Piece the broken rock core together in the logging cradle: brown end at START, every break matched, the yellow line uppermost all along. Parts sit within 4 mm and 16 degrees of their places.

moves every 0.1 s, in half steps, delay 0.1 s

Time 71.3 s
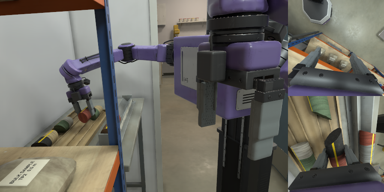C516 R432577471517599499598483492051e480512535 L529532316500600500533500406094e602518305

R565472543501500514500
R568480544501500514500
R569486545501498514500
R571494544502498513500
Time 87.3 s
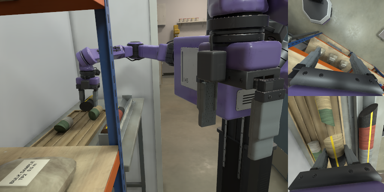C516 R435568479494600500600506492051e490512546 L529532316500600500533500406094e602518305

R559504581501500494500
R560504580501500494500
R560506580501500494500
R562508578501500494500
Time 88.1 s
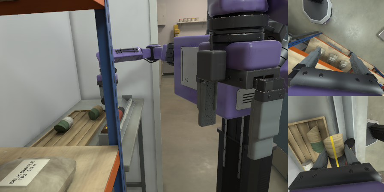C516 R453571503498600499600502492051e517518560 L529532316500600500533500406094e602518305

R548520554
R544524545
R540528533
R532532519
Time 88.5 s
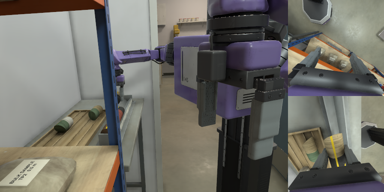C516 R460575510498600500600502493051e526520562 L529532316500600500533500406094e602518305

R526536505
R519536495500498500500
R513530490
R508524487
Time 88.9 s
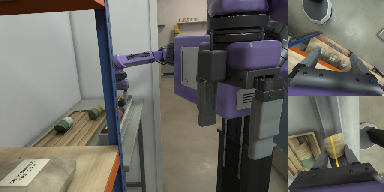C516 R464581511498600500600502493051e532521562 L529532316500600500533500406094e602518305

R504518485
R500512487
R500508490
hold
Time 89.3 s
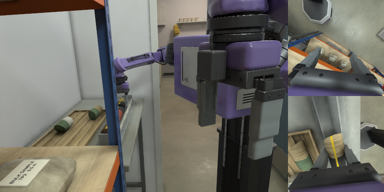C516 R464584509498600500600502493051e530521562 L529532316500600500533500406094e602518305

hold
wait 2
R502498499
R500502497500500497500
R500504497
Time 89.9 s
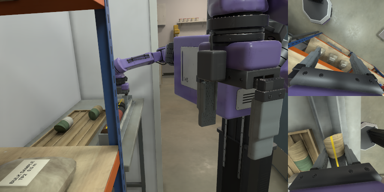C516 R464585509499600500600501493051e530521562 L529532316500600500533500406094e602518305

R499506496
R499506496
R501504494
R501502494
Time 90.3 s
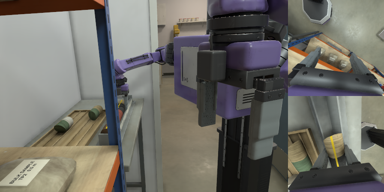C516 R464586508500600500600500493051e528521562 L529532316500600500533500406094e602518305

R501502494
hold
R500500497
R499500496
hold
R501500494
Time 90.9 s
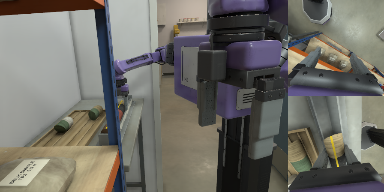C516 R464586508500600500600500493051e528521562 L529532316500600500533500406094e602518305

R500500493
hold
R499498498
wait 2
R500498497
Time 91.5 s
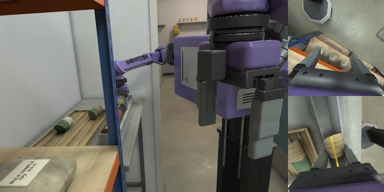C516 R464586508500600500600500494051e528521562 L529532316500600500533500406094e602518305

hold
hold
R499496498500500500500
hold
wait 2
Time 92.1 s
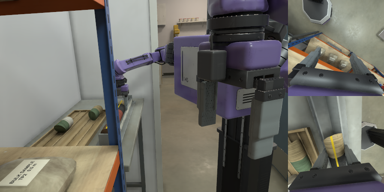C516 R464586508500600499600500494051e528521562 L529532316500600500533500406094e602518305

R502498499
R502500499500500500514
R503502500500500500511
R503504500502500499500
R501504502
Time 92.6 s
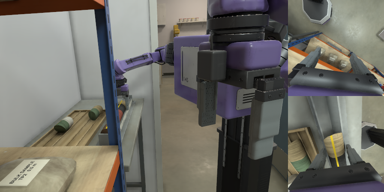C516 R464586507500600499600500494062e528521562 L529532316500600500533500406094e602518305

hold
hold
hold
hold
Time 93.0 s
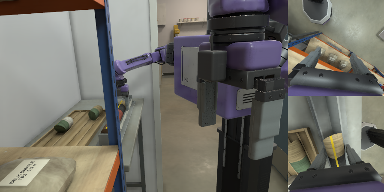C516 R464587508500600500600500494062e527521562 L529532316500600500533500406094e602518305

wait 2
R500490500
R500480500
R497466500
R494456499
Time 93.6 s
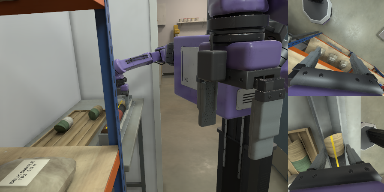C516 R464585508500600500600500494062e527521562 L529532316500600500533500406094e602518305

R487446500
R479440499501500494500
R462438499500502490500
R446440498500502483500
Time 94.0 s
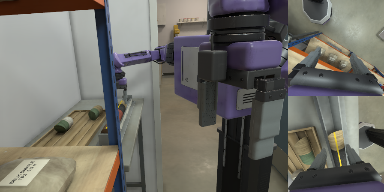C516 R461575508502600500600498493062e524520562 L530532316500600500533500406094e602518305

R432450499499502478500
R424462500499500476500
R419474499499500476500
R416484498499500476500
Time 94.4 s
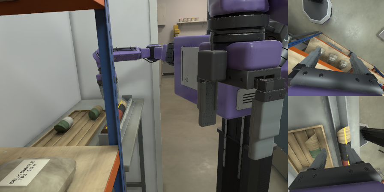C516 R451569508513599499599487493062e514517559 L529532316500600500533500406094e602518305

R416496498499500476500
R416506498500502477500
R419520499499502478500
R422534499499502478500
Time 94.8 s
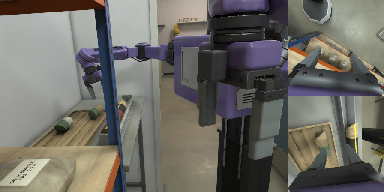C516 R438568508527596499596473493062e498514552 L529532316500600500533500406094e602518305

R434552500500500483500
R450566500500500487500
R473572501
R491570502500500497500
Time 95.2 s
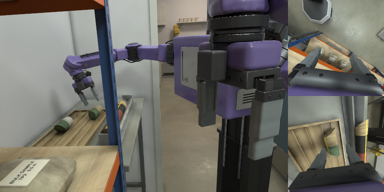C516 R428576507537593498593463492062e485514542 L529532316500600500533500406094e602518305

R504558502
R510546503
R510530503
R507518502
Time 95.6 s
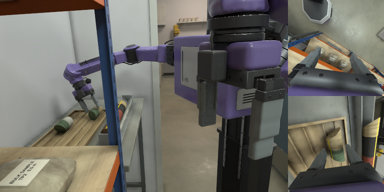C516 R428585508538593498592462493062e483516539 L529532316500600500533500406094e602518305

R506510501
hold
hold
hold
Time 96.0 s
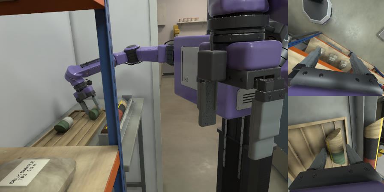C516 R429587508538593498592462492062e484517540 L529532316500600500533500406094e602518305

R500506500500500500496e503508500
R503512500
R506518501
R507520500
R506516501
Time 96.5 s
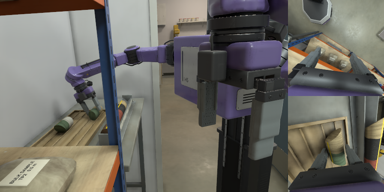C516 R429589508538593498592462492058e484518540 L529532316500600500533500406094e602518305

R504514499
hold
hold
hold
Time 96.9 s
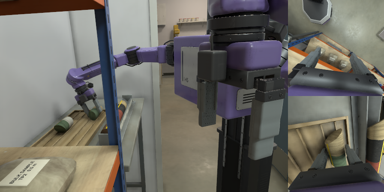C516 R430591508538593498592462492058e484519540 L529532316500600500533500406094e602518305

hold
R500500500500500500486
hold
hold
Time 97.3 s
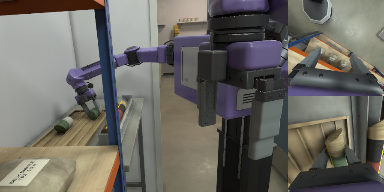C516 R430591508538593498592462492050e484519540 L529532316500600500533500406094e602518305

hold
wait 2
R501500502500500500490
R501496502501500502500
R501496502502500513500
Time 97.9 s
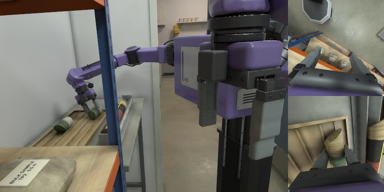C516 R430591508537593498593463493051e484519541 L530532316500600500533500406094e602518305

R500496500502500526500
R500494500502500539500
R498494501501502544500
R496494501502500546500
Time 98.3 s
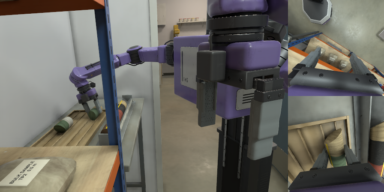C516 R430591508526596499596474492051e489518545 L529532316500600500533500406094e602518305

R496494501502500546500
R496496498502500546500
R497494500501500547500
R499494498501500547500
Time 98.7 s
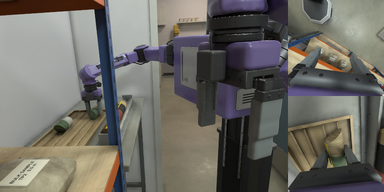C516 R429591508501600501600499491051e498517552 L529532316500600500533500406094e602518305

R499494498501500547500
R499496498502500546500
R499494498503498543500
R499496498501498532500
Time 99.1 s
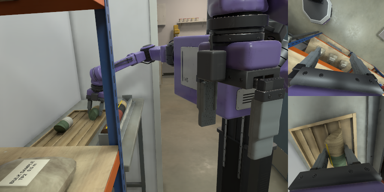C516 R428591508475597502596525491051e507518557 L529532316500600500533500406094e602518305

R500498497
R502500499
hold
hold
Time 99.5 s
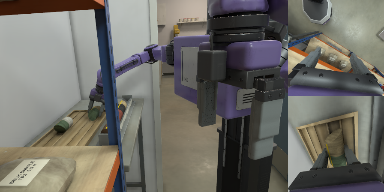C516 R428591508462593502592538493051e512518558 L529532316500600500533500406094e602518305

hold
R502500499498502501514
R502500499498502501509
hold
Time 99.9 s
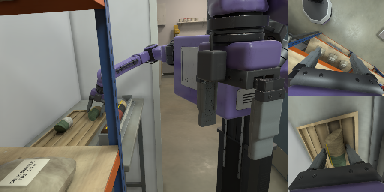C516 R428591508462592502592538492064e512518558 L529532316500600500533500406094e602518305

R501502502500500500500
R501502502500500497500
R501502502501500484500
R503502500498500471500
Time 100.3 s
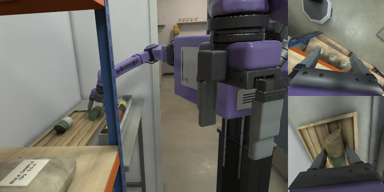C516 R429591508463593502593537492060e511518558 L529532316500600500533500406094e602518305

R503500500498500461500
R502500499497500457500
R502498499498500454500
R503498498497500452500
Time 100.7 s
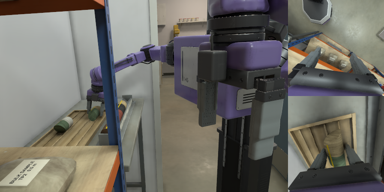C516 R429591508485599501598515491060e504518555 L529532316500600500533500406094e602518305

R504498499497500452500
R504500499498500454497
R504500499498500454500e443504458
R503500498499500456500
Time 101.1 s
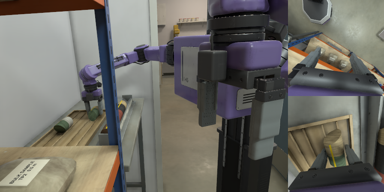C516 R430591508508600500599492491057e497517551 L529532316500600500533500406094e602518305

R503500498497500467500
R502500499499500478500
hold
hold
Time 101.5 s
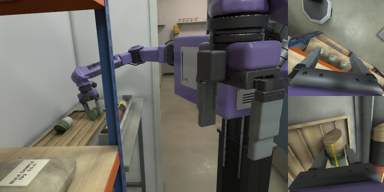C516 R430591508525597498596474492057e489518545 L529532316500600500533500406094e602518305

hold
hold
R500498500500498500487
R498498501500498497500
hold
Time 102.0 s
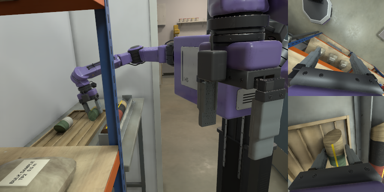C516 R430591508526596498596474492050e489518545 L529532316500600500533500406094e602518305

hold
R500498500500500500500
R500498500500500500490
hold
hold
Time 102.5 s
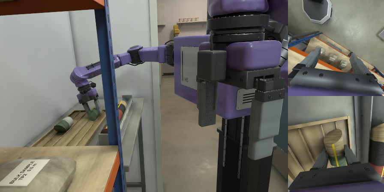C516 R430591508528596499596472492051e488518544 L529532316500600500533500406094e602518305

hold
hold
R500496500
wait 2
R500490500
R502482499
R502468499500500503500
R502456499501502504500
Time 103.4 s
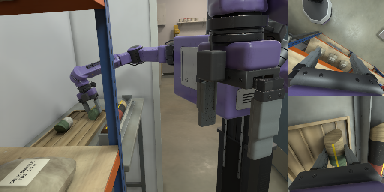C516 R430590508528596499596472492051e488518544 L529532316500600500533500406094e602518305

R501446502502506506500
R502446506504514509500
R503454510506526511500
R504464512508536511500
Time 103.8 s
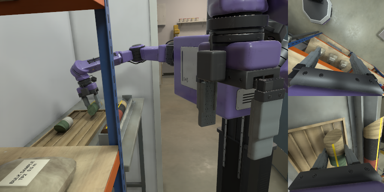C516 R430582509523597499596477486051e492516547 L529532316500600500533500406094e602518305

R505472514508544511500
R505474514508546511500
R506476515508548511500
R508476517508548511500
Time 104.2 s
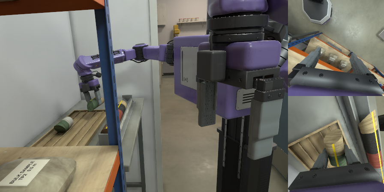C516 R430578511517599499592484464051e495515550 L529532316500600500533500406094e602518305

R509478518508548511500
R510478520507548512500
R511480522506548511500
R511482524504548512500
